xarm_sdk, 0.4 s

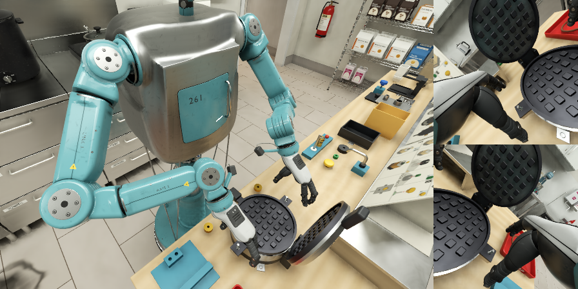R 445 -161 917, 3 0 -100, 100 -1 3, 96, tips 15 -12 123, 21 105 124, 4 105 125. L 447 87 918, 2 0 -100, -100 1 -2, 96, tips 16 12 123, 21 -104 125, 4 -107 125. Base. Camera 578 -393 1495, -53 52 -67, 68 73 4
right.set_servo_cartesian([445.2, -161.5, 916.6, 178.0, 0.2, 89.2])
right.set_gripper_position(850)
right.move_thumb(15.3, -12.3, 123.0)
right.move_index(21.0, 105.1, 124.4)
right.move_middle(4.0, 105.4, 125.4)
left.set_servo_cartesian([447.3, 86.8, 918.2, -179.0, 0.0, -90.6])
left.set_gripper_position(850)
left.move_thumb(15.6, 12.0, 123.0)
left.move_index(21.0, -103.6, 124.9)
left.move_middle(4.2, -106.8, 125.3)
base.move(0.0, 0.0, 0.0)

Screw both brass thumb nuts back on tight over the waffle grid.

right.set_servo_cartesian([422.3, -160.4, 919.2, 177.6, -0.1, 101.3])
right.set_gripper_position(660)
right.move_thumb(15.4, 2.8, 123.9)
right.move_index(21.0, 92.7, 125.6)
right.move_middle(4.0, 86.6, 125.1)
left.set_servo_cartesian([426.5, 87.2, 921.1, -178.3, 0.1, -102.6])
left.set_gripper_position(623)
left.move_thumb(15.0, -8.0, 124.1)
left.move_index(20.8, -91.6, 125.2)
left.move_middle(4.2, -91.3, 125.3)
